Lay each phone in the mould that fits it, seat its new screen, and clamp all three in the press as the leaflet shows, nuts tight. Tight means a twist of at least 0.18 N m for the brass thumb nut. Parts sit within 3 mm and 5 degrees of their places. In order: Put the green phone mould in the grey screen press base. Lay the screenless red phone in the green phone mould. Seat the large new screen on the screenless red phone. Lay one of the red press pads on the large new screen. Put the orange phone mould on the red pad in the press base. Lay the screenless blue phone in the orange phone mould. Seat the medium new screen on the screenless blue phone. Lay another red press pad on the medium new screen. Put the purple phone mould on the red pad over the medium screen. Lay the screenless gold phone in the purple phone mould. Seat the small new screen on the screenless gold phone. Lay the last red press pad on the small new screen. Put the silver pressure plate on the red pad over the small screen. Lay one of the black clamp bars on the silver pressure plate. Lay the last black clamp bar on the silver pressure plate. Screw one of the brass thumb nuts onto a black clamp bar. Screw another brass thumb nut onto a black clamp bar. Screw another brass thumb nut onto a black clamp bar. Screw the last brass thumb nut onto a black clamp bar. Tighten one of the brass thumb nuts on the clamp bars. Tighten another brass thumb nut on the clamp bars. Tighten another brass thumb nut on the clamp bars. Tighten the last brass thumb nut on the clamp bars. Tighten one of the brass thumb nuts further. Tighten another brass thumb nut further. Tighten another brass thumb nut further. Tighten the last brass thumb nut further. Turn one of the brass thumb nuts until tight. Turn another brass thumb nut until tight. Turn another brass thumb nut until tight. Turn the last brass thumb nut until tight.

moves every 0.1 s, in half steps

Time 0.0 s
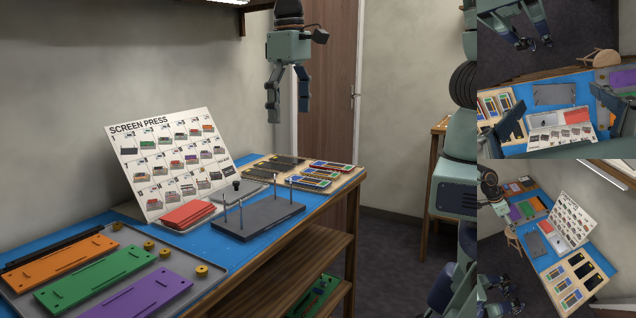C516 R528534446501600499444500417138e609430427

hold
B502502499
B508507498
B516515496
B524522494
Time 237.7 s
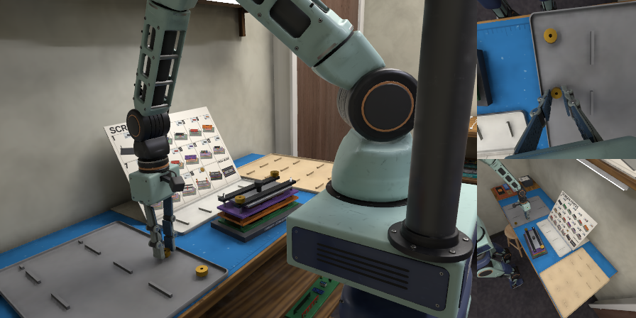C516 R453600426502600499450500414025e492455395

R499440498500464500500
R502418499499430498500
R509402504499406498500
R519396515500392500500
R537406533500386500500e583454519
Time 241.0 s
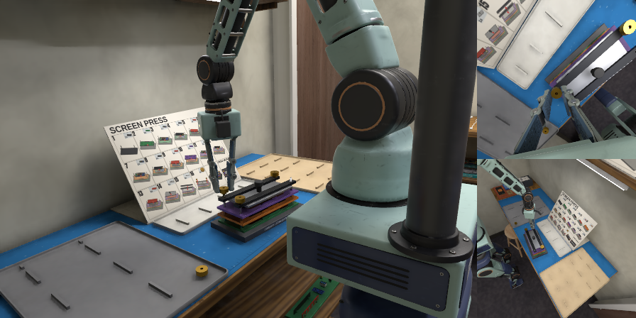C516 R488576456499600502596500527025e527439416

R500510500
R500510500
R500510500
R500510500
R500500500
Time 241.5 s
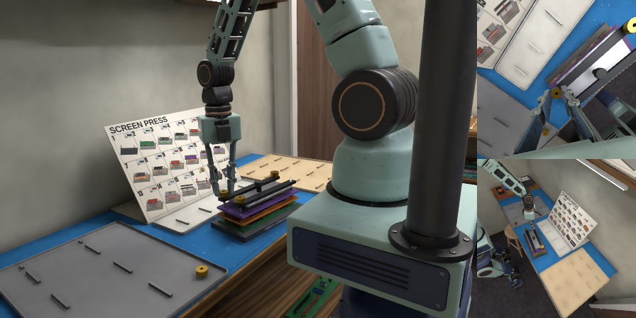C516 R488578456499600502596500527025e526440417

hold
hold
hold
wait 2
R500500500500508500500
R500500500500550500500
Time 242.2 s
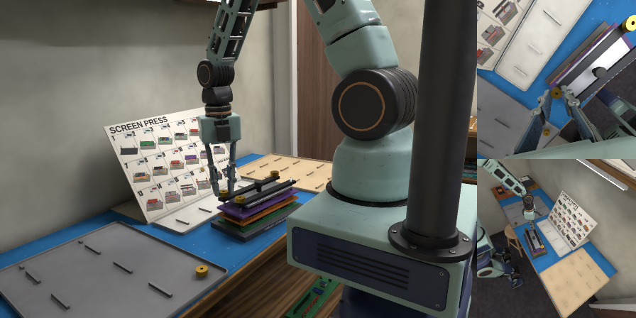C516 R488578456499600502598500520025e526440417

R500500500499594498500
R502502499499614498500
R502502499500618500500
R502502499500620500500
R502502499499620498500e472504476
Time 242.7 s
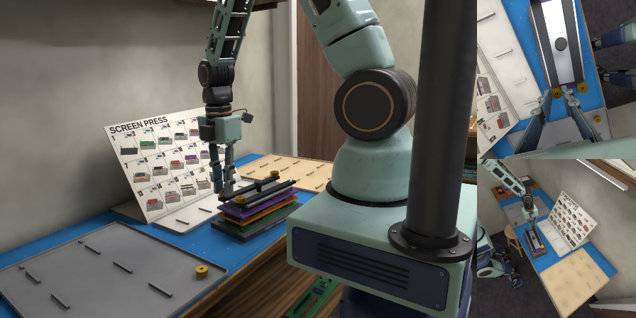C516 R487578457501600501564500423025e521440413

R502502499499620498500
R501502497499620498500
R501502497499620498500
R501502497499618498500
R501502497500618500500e470508475
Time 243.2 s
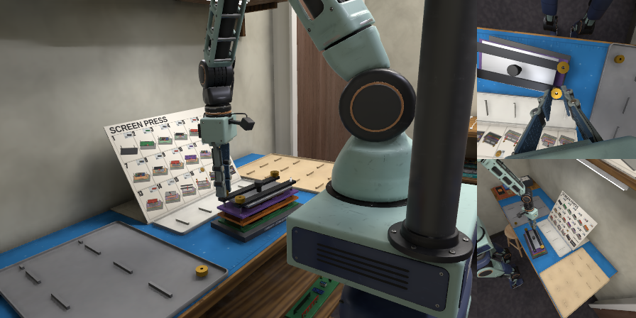C516 R486578459501600499459500409025e515441407

R501502497500620500500
R501502497499620498500
R501502497499620498500
R501502497500618500500
R501502497500620500500e464520469
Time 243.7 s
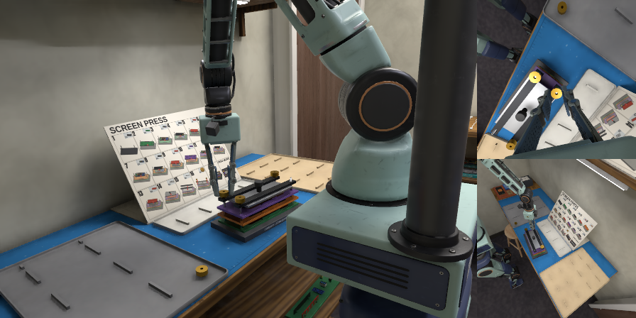C516 R488578460500600499400500497024e507444400

R499502498500618500500
R499502498500620500500
R499502498500620500500e459528467
R499502498500618500500
R499502498499620498500
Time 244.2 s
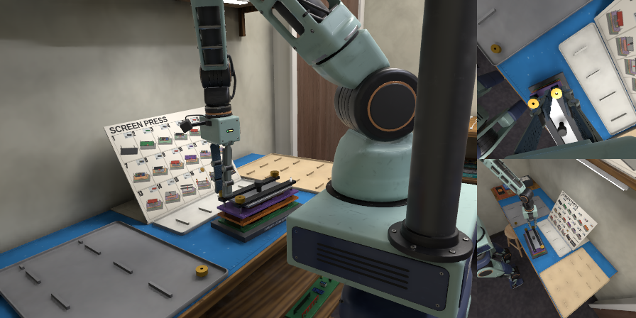C516 R490578459498600500454500589024e496451391

R499502498499620498500
R499502498500620500500e457542468
R499502498500620500500
R500502500500620500500
R500502500499620498500
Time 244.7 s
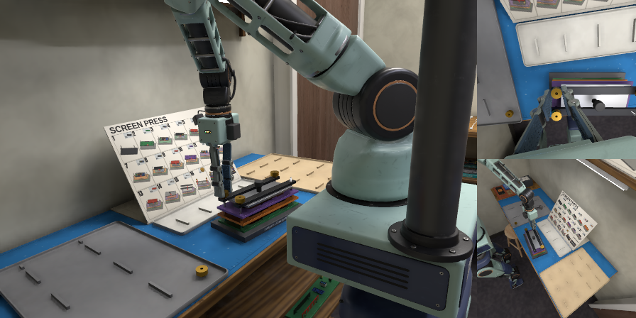C516 R489578457498600501560500580024e486461384

R500502500499618498500e465548475
R500502500500610500500
R500502500502570499500
hold
hold
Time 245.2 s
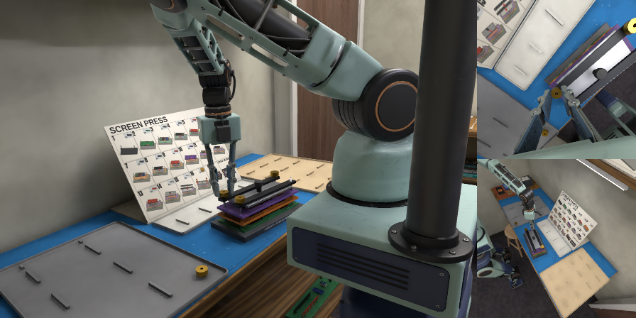C516 R488578456500600502596500527024e480469380

hold
R500502500500500500515
R500502500500500500511
hold
hold
R500500500
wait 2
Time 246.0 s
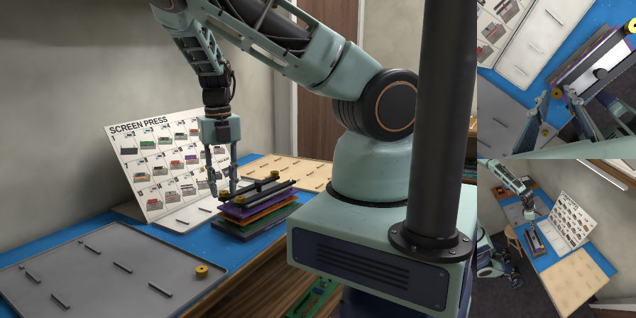C516 R488579456500600502596500527036e480469380

R499490498
R499480498500496500505
R498470492500466500500
R499466485500430500500e531460487
R497464472500406500497
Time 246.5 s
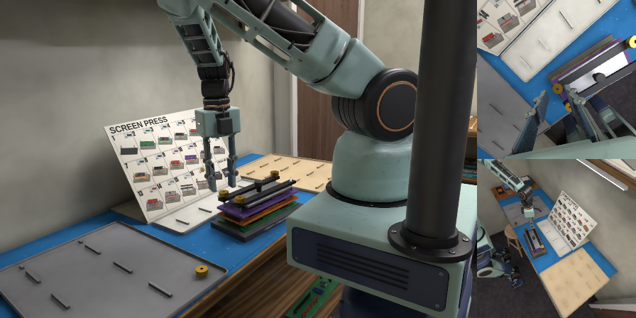C516 R488573455499600502586500551041e485464377

R493466459499394498500
R487474444499390498500
R484482432500388500500
R484492423500388500500
R486498422500388500500
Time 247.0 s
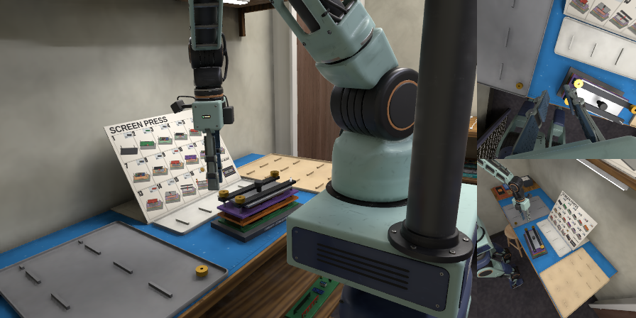C516 R486567440498600501500499600038e503447369

R484502423499390498500e568460488
R483502421499388498500e564464495
R485508420497388499500e559468506
R486514424497388499500
R486522428498388501500
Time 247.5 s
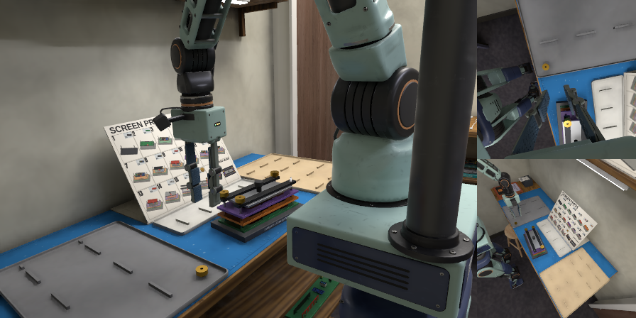C516 R481569421499600499413500549038e520438369

R487530435498388501500
R490548449500388500500
R494564465500388500500
R495570478498390501500e448520526
R497566486497390499500e445522534
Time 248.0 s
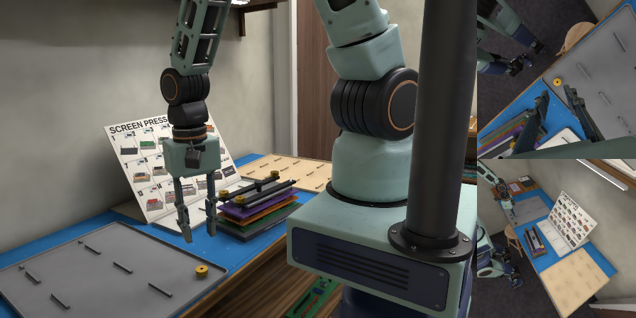C516 R477581409501600499409501458038e515439375

R496560493498398501500e452520542
R496550497498416501500e462518544
R500534500498450501500e473514531
R500518500e486508516
R500510500e493504508
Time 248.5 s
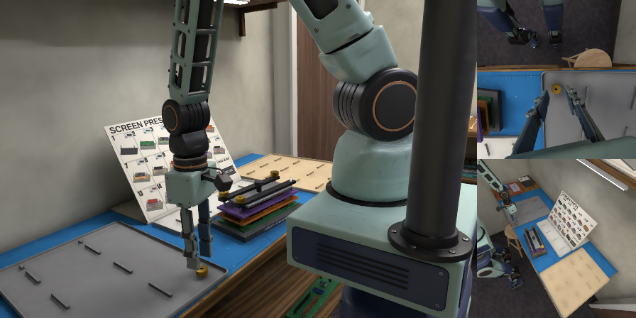C516 R476594407502600499459500409038e506444383

R501506502500500500500e496502504
hold
R500500500
hold
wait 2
R502506499
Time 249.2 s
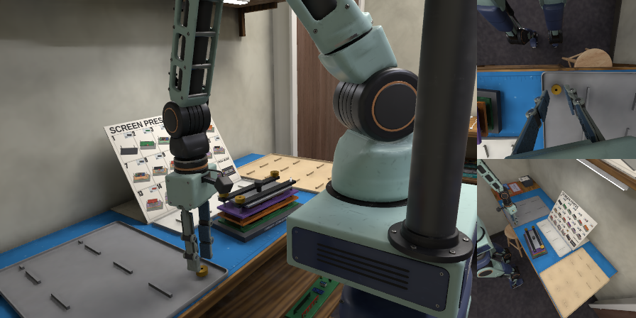C516 R476595407502600499459500409038e505444384

R501514497
R499516498
R500516500
R501514502
R500512500
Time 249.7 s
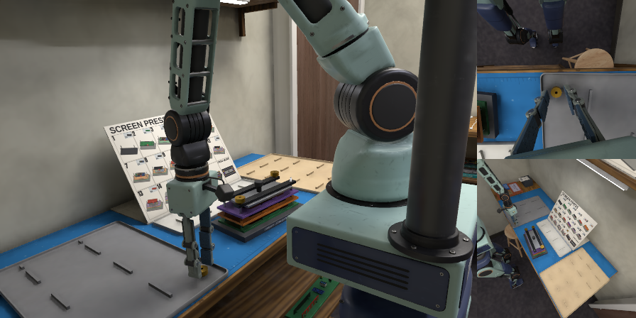C516 R476599407502600499459500409038e502447385

R500506500
hold
hold
R500500500500500500462
hold
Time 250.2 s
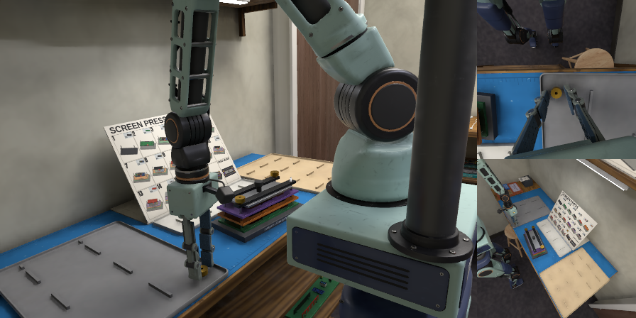C516 R476600407502600499459500409035e501447386

hold
hold
hold
hold
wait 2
R500488500
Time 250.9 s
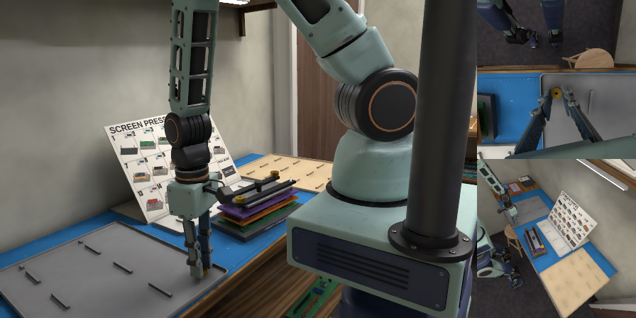C516 R476600407502600499459500409023e501447386

R500474500500498500500
R502450499501486502500
R502428499500472500500
R504410504500464500500
R505404515502458499500
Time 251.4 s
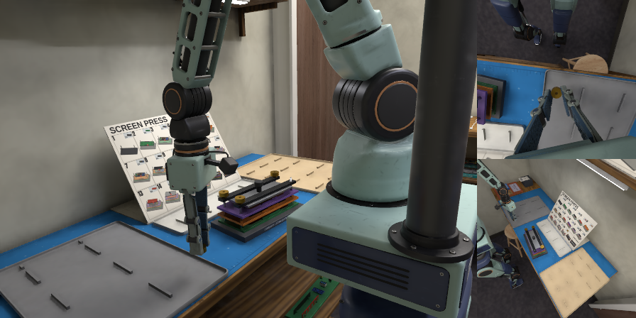C516 R476584407501600499476499403023e516438383

R514406533501456497500
R522416552501456497500
R527438572500456500500
R531458585502456499500
R536476594501456497500
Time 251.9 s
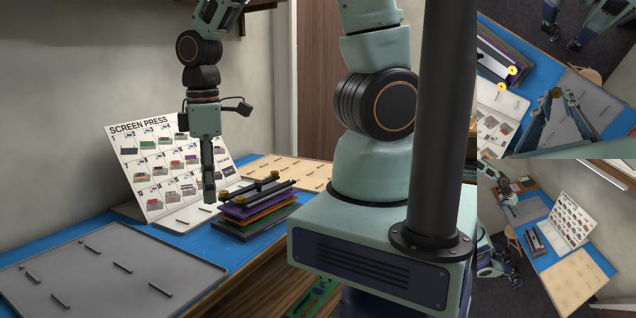C516 R482564421501600500517500401023e537431389

R539490597501456497500
R548498595502456499500
R554500589503456501500
R562502583502456499500
R565502580502456499500
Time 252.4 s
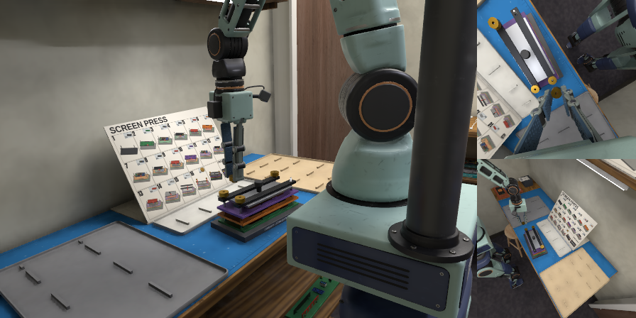C516 R496563445501600500555499417023e536432396

R569502580502456499500e489504523
R575502579502454499500e488506526
R578504571502456499500
R582504566502456499500
R583508563502456499500
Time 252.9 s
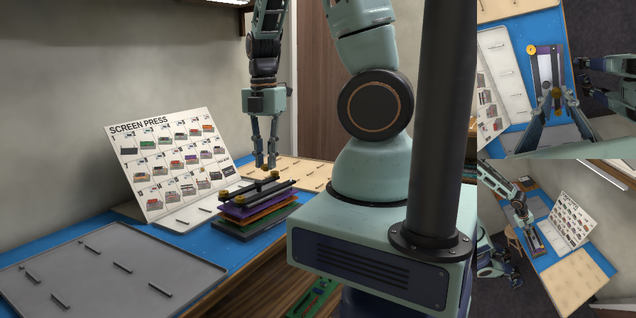C516 R517564464500600500584500446023e534433404

R579516563502456499500
R564530553502460499500
R548542538502466499500
R525538519502480499500e502512539
R510526506e509506522
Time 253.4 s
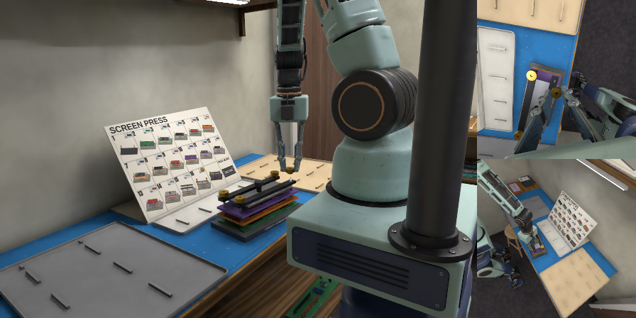C516 R533572476500600501597500476023e533438418

R502514499e507502510
R499508498e505500506
hold
hold
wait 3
R501500502
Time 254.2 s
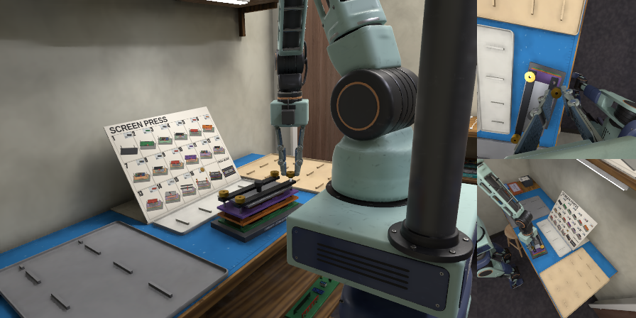C516 R533574476500600501597500476023e534438420

R501502506
R501502511
R502502513
R502500513e507502510
R501500511e509502509
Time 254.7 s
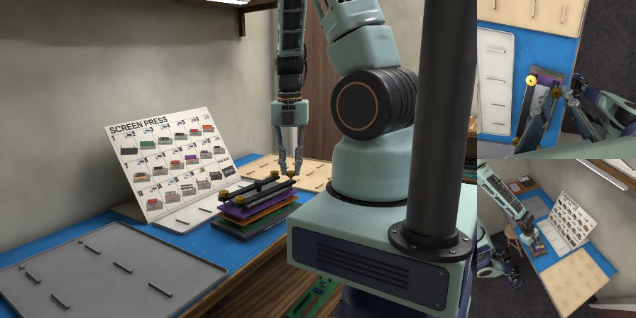C516 R533575479500600501597500476023e534439422

R501502511e506502508
R502504508e504504509
R500506504e506502508
R501508502e506502508
R501510502e506502508
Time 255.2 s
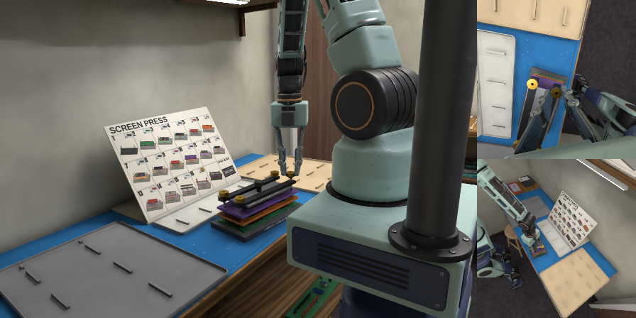C516 R533576480500600501597500476023e536440424

R500510500e506502508
R500510500e506502508
R500510500e506502508
R499510498e506502508
R500500500e499500498
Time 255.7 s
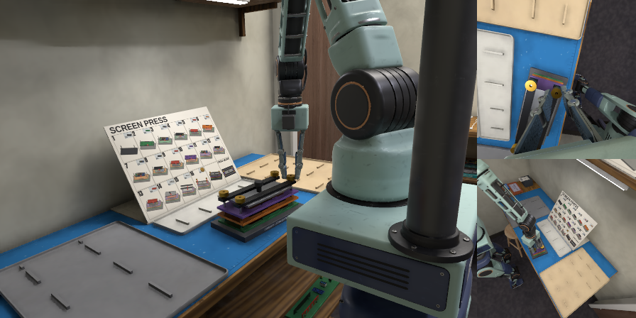C516 R534578480500600502597500476023e538440426

hold
hold
hold
hold
hold
R499500498500548500500
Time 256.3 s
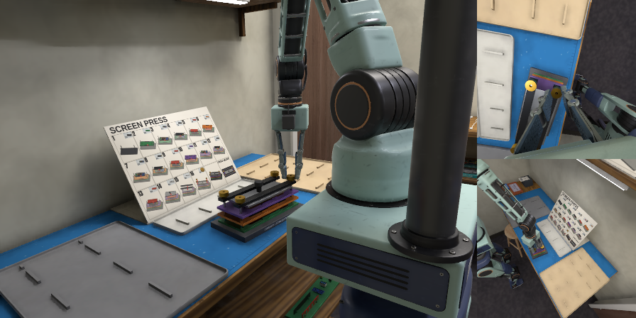C516 R534578480500600501596500472023e537440426

R499500498500598500500
R499500498500618500500
R499500498500618500500e463506494
R499500498500620500500
R499500498500620500500
